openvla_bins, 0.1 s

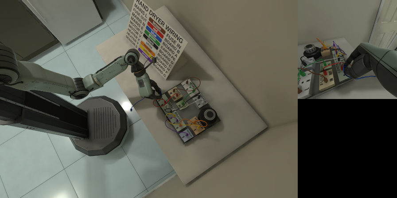R 59 -25 1107, 62 30 72, -13 95 -29, 0, tips 16 44 148, 23 67 150, 8 54 75, -14 52 67. Base. Camera 2045, -8 -28 -96

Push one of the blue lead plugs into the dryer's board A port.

130 131 137 129 126 128 0 128 128 128 128 128 128 128 128 128 128 128 128 128 128 128
